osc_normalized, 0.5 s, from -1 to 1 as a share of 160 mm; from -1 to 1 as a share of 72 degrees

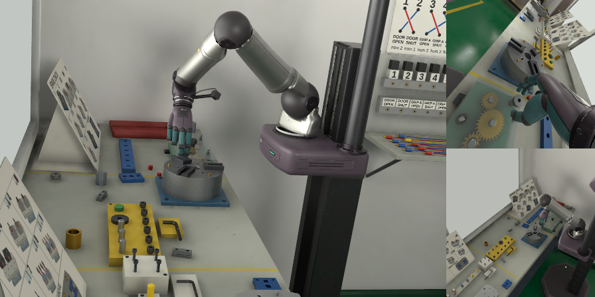R 391 -65 70, 0 -1 -100, 18 98 -1, 44, tips 15 17 124, 24 76 125, 7 77 125, -10 40 66, -21 39 60. Base. Camera 741 1627 631, -26 -92 -30, -97 23 11

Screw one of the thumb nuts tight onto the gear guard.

[0.000, 0.009, 0.002, -0.001, 0.005, 0.715, 0.09, 0.000, 0.000, 0.000, 0.000, 0.000, 0.000, 0.000, 0.000, 0.000, 0.000, 0.000, 0.000, 0.000, 0.000, 0.000, 0.000, 0.000, 0.000]
